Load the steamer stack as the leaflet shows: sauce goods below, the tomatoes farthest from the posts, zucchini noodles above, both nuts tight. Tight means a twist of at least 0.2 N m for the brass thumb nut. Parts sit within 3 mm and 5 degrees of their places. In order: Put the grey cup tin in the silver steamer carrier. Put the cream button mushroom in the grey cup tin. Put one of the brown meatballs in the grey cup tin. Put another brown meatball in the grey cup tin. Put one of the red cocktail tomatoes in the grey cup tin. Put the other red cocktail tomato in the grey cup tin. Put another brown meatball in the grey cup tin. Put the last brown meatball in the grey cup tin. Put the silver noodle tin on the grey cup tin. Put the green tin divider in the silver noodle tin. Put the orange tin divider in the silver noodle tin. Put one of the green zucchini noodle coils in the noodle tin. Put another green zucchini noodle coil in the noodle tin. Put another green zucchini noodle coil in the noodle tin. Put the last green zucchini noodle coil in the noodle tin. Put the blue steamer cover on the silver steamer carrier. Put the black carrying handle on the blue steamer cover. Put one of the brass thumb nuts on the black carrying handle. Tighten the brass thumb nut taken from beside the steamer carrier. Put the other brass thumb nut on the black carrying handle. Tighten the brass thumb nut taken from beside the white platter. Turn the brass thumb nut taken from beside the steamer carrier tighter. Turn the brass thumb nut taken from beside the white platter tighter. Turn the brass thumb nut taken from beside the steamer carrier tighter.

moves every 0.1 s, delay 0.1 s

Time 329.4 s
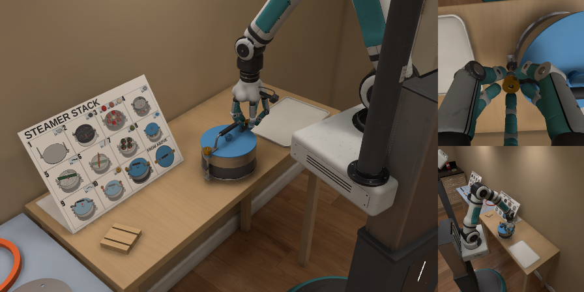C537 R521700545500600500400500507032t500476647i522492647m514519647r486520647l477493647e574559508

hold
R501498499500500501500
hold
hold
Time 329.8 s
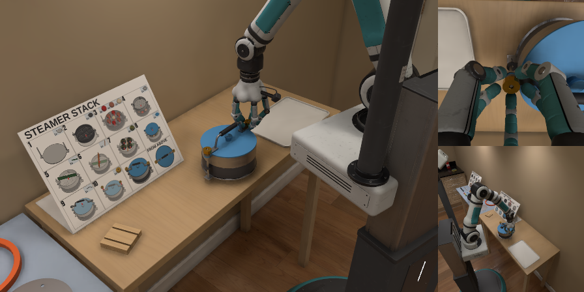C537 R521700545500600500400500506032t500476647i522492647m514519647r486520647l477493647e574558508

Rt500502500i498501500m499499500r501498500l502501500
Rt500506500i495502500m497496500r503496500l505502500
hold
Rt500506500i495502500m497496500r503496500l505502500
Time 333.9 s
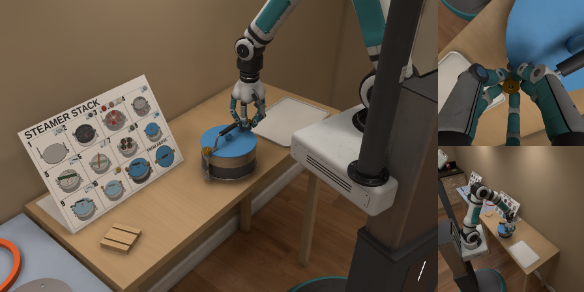C537 R521700545500600500425500566029t500478647i519491646m517515646r490521646l478493647e574559508

Ri503501500r497498500
Rl500500499
hold
hold
R501499500500489501500m499500500
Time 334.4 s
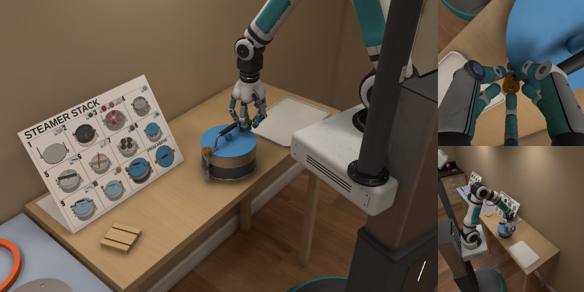C537 R521700545500600500425500566033t500475647i523492646m515519646r486520646l477493646e574559508

R502499501500476501500
R502499501500471500500
R501499500500471500500
R501499499500471500500
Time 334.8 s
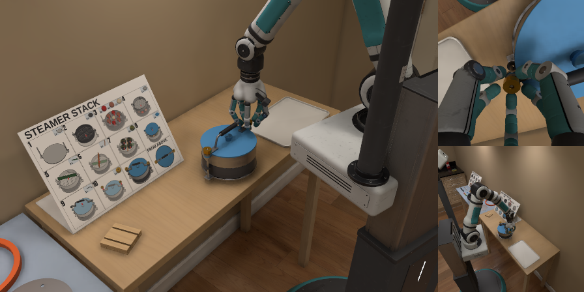C537 R521700545500600500407500537033t500475647i523492646m514519646r486520646l477493646e574559508

R502499499500472500500
R502499500500483500500
R501499500
R501499500500499500500
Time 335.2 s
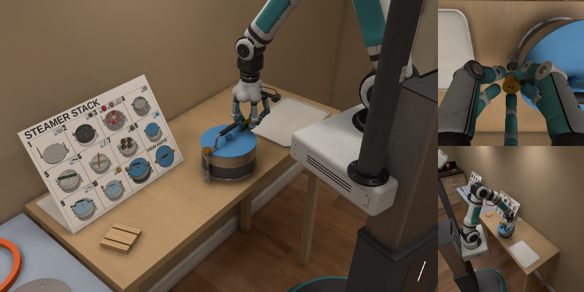C537 R521700545500600500400500506033t500475647i523492646m514519646r486520646l477493646e574559508

hold
hold
Rt500502499i499501500r500499500l501500500
Rt500506499i496502500m498497500r502496500l504501500
Rt500505500
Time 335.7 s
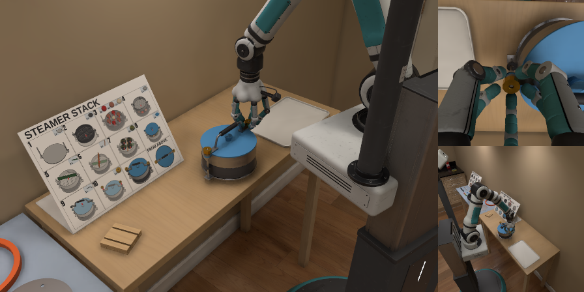C537 R521700545500600500400500505030t500477646i522493646m514519646r486519646l478493646e574559508

Rt500504500i496501500m498497500r503496500l504501500
Rt500504500i495501500m498496500r503496500l504501500
Rt500505500i495501500m498497500r501498500l504501500
Rt500500499i499500500m499500500r501499500l501500500
Rt500504497i493503495m496495496r505493495l507502496
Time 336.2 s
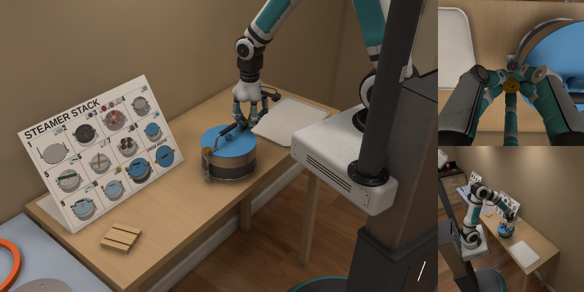C537 R521700545500600500400500505023t500482647i519494648m512516647r488516647l481494647e574559508

R501500500500501501500t500509494i486505491m492489492r509488491l513504492
R501499500500507501500t500513493i482506488m489485489r512484488l518506489
R502498499500512500500t500512494i482506490m490487491r511486490l516505490
R501498499500514500500i483506490
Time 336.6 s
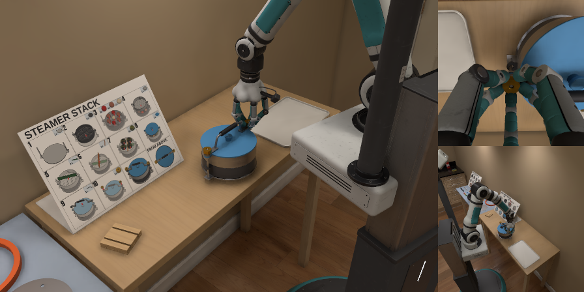C537 R521700545500600500401500515020t500483645i518494646m512514645r490515646l482496646e574559508

R501498499500515500500m489488491l517503491
R501498499500515500500m488489491r508484490l517502491
R501498499500515500500i484508490m486489491r507484491l517501491
R501498499500516500500
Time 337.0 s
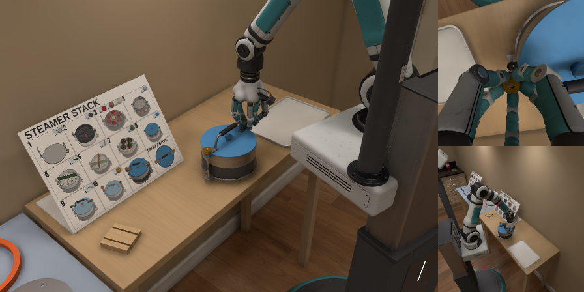C537 R521700545500600500407500536021t500483646i517492646m514513645r492516646l483496645e574559508

R501498499500516500500i485510490m484491491r505483491l516500491
R501498499500515500500
R501498500500515501500i487512491m482492491r503480491l516498492
R501498500500516501500
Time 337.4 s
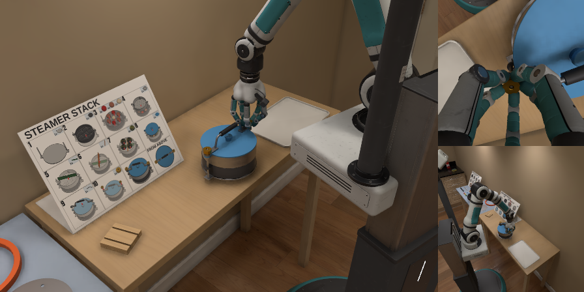C537 R521700545500600500417500556021t500483646i515492645m515512645r493518646l482497645e574559508

R501498501500515500500i489513492m481494491r501479490l518496491
R502498501500510500500i490514492m481495491l519495490
Rm480496491r500478489l520494490
Ri491516492m484493491r499478489
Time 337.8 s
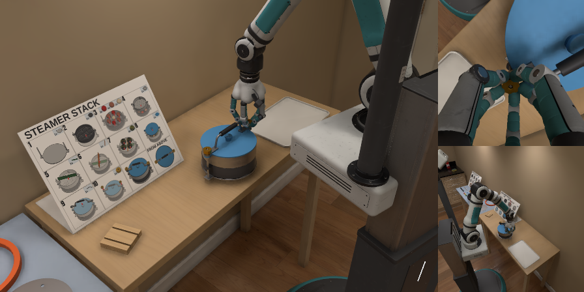C537 R521700545500600500426500567020t500482646i514491645m510514645r494517646l482497646e574559508

hold
Rt500509495i491510494m491493494r502484492l514500493
Rt500503498i497504498m496498498r500494498l505499498
Rt500499500i500500499m500501500r499500500l499500500
Ri501500500r499500500
R502499500t500499500m500501500r498500500l499499500
Ri501501500r498500500l499499500
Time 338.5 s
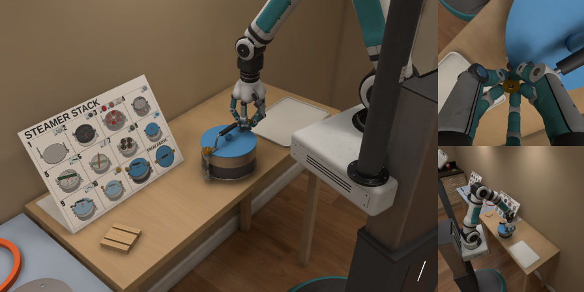C537 R521700545500600500426500567024t500480646i516489646m512517646r494519646l480496646e574558508

Rt500497500i503500500m501502500r497502500l497499500
Rm501502499r497502500
Rm501502499l499500500
Ri502501500m501501500r498500500l499499500
Rt500499500i503502500r497499500l499498500
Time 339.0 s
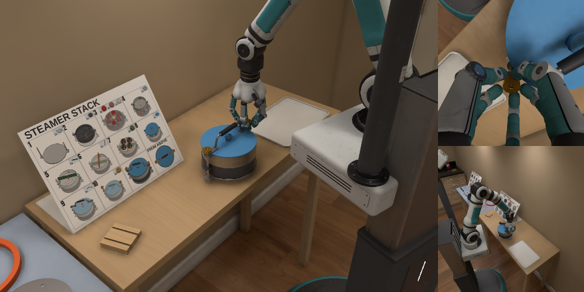C537 R521700545500600500426500567029t500478646i519489646m513518645r491521646l478496646e574558508

Ri503502501m501501501r496499500l499498501
Rt500499500i503502501l499498501
Rt500499500
hold
R501499500500498500500r499500500
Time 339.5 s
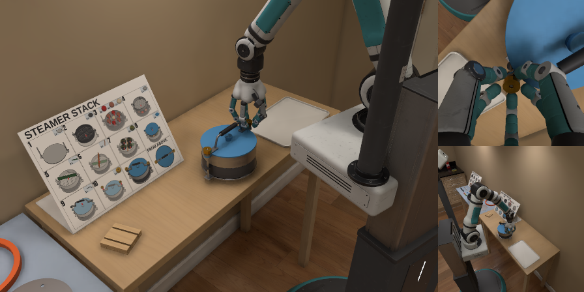C537 R521700545500600500426500567031t500476646i522492646m513519646r487520646l477493647e574558508

R501499500500490500500
R501499499500482500500
R502499499500480500500
R502499500500481500500
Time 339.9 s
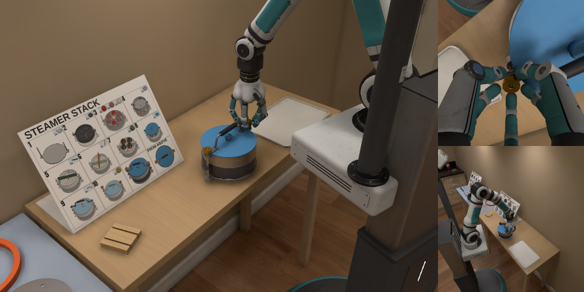C537 R521700545500600500415500553032t500476646i522492646m513519646r486520646l477493647e574559508

R502499500500488500500
R501498500500495500500
R501495500
R501492500
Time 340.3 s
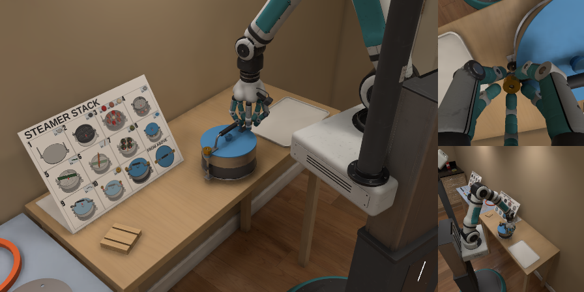C537 R521700545500600500408500539032t500476646i522492646m513519646r486520646l477493647e574558507

R502491499
R502491499
R501489500
R501488500
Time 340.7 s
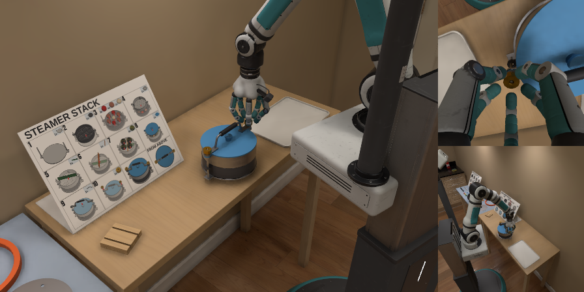C537 R521696545500600500408500539032t500476646i522492646m513519646r486520646l477493647e577557505

hold
R502497500
hold
R501499500
R501498499t500499500i501500500m501501500r499500500l499499500
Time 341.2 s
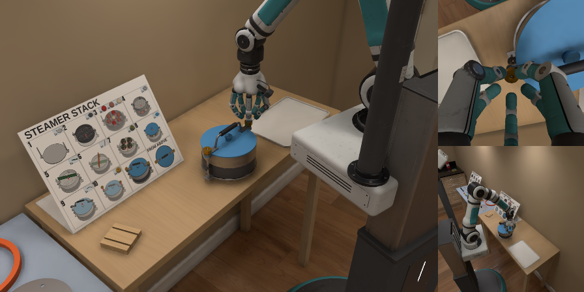C537 R521694545500600500408500539032t500476646i522492646m513519646r486520646l477493647e578556505

R498494496
R495488492500501501500
R490483487500505501500
R486480482500509500500
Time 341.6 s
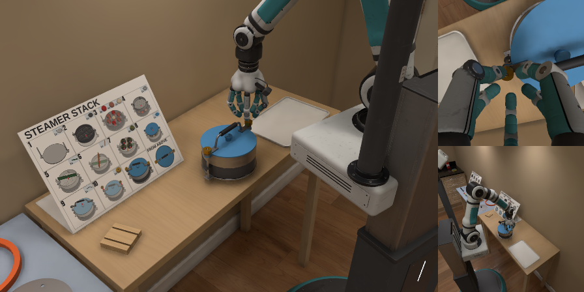C537 R519689542500600500409500542033t500475646i523492646m514520646r485520646l476492647e580555502

R482481477500512500500
R478485473500514500500
R474490469500516500500
R472495466499518500500
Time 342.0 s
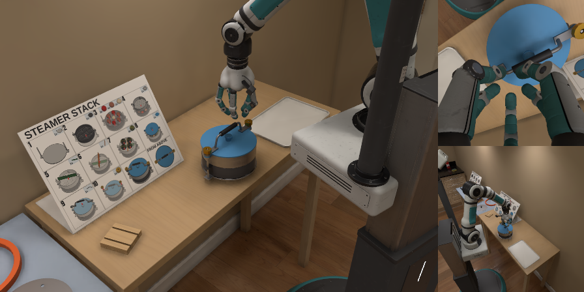C537 R509683530500600501420500560034t500475646i523492646m514520646r485520646l476492647e580555497

R471500466499518501500
R472504467500518501500
R476509470500516500500
R479514474499513500500
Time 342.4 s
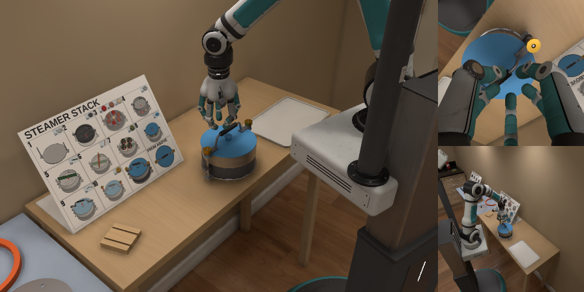C537 R496685516501600501439500579034t500475646i523492646m514520646r485520646l476492647e572557495

R483517480499510501500
R488517485500507501500
R493514490
R497511494
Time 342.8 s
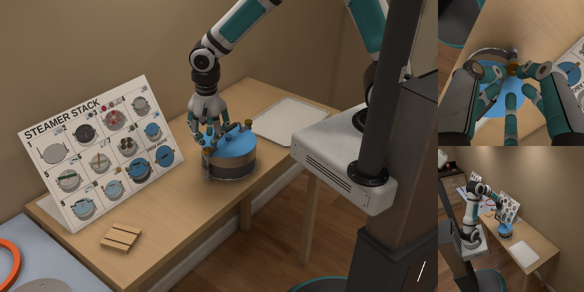C537 R490692508500600501448500585034t500475646i523492646m514520646r485520646l476492647e564560494

R500506498499500501500
hold
hold
hold
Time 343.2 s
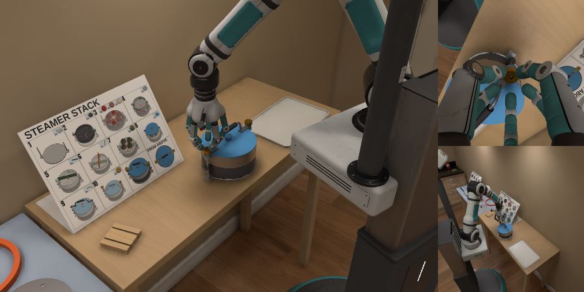C537 R489694508500600500448500585034t500475646i523492646m514520646r485520646l476492647e563561494

R501504500
R501508500
R501510500
R502510500
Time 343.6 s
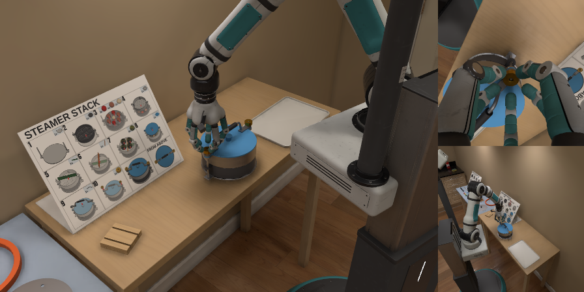C537 R489697508500600500448500585034t500475646i523492646m514520646r485520646l476492647e561562495

R502508500
R501505500500499500500
R501502500500491500500
R502500500500482500500
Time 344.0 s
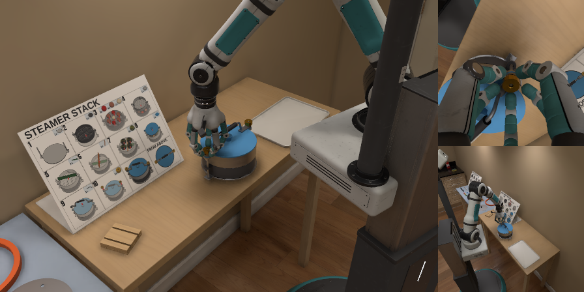C537 R489700508500600500443500582034t500475646i523492646m514520646r485520646l476492647e559563495

R502499500500478500500
R501499500500479500500
R501499500500487500500
hold
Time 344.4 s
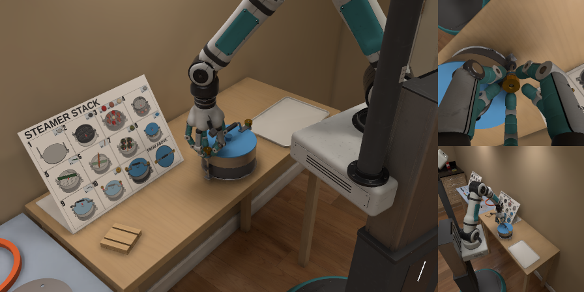C537 R489700508500600500423500563034t500475646i523492646m514520646r485520646l476492647e559563495

hold
Rt500501500i499501500r501500500l502501500
Rt500505500i496502500m498497500r502497500l505502500
hold
Rt500505500i495501500r502497500l505502499
Rt500505500i495501500m498497500r503497500l505502499
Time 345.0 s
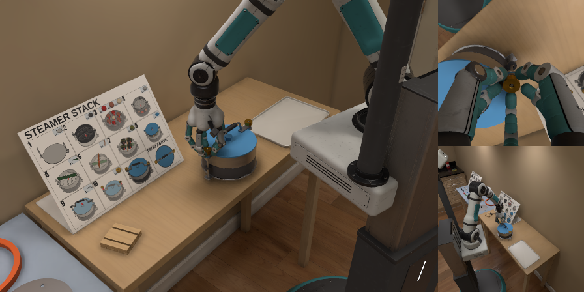C537 R489700508500600500423500563027t500479646i520494647m513518646r487518646l480493647e559563495

Rt500505500i495501500m498497500r503497500l505502500
Rt500499500i499500500m498496500r503497500l500501500
Rt500499499i500500499m501500500r501498500
R501500500500501501500t500507497i491503496m496494497r503494497l508503496
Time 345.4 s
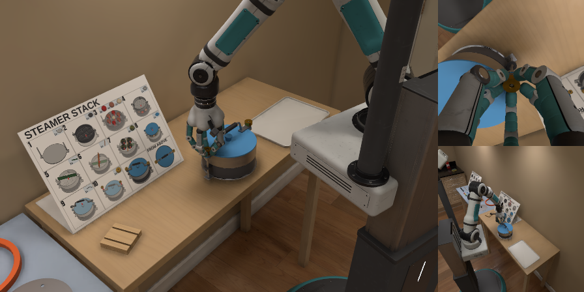C537 R489700508500600500423500563024t500480647i519494648m512517647r489516647l482494647e559563495

R501500500500506501500t500513494i484505492m492489493r507490493l515505492
R501501500500512500500t500515493i480506489m489485490r510486490l519506489
R501500500500515500500r510486490
R501500500500515500500m489486490r509485490
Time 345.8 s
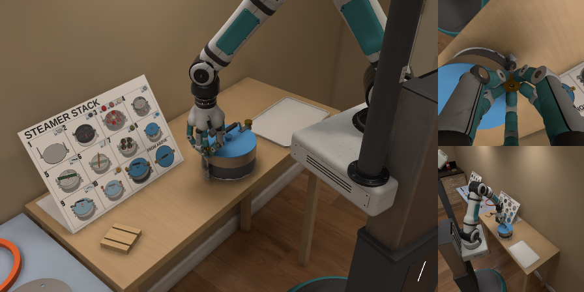C537 R490700508500600500431500572021t500482647i517494647m512515646r491515646l484496646e559563495

R501500500500515500500i481508489m488486490r507484490l517503490
R500500500500515500500l517502491
R500500500500516500500i482510489r505483491l517500491
R500500500501516500500t500514492i483511488m486488490r504482490l517499491
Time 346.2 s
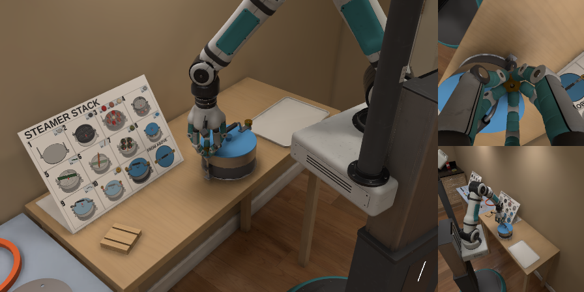C537 R490700508500600499448500585021t500482647i516492647m513514646r493517646l483498646e559563495

R501500500501515500500i484513489m486490491r503482491l519497490
R501499500500515501500i485515489m485491491r502481490l519496490
R502499500500516501500i486516490r500480491l520494490
R501499501500515500500
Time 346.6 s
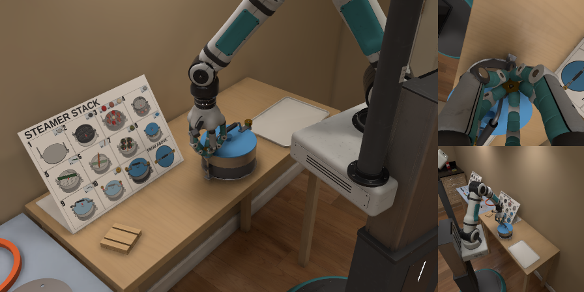C537 R489700508500600500468500595020t500483646i515490646m514512645r495518646l483500646e559563495

R501499500500510500500i487519489m483493491r498478490l520491490
Ri487520489m482494491r497477490l521490490
hold
Rm482495491l521489489
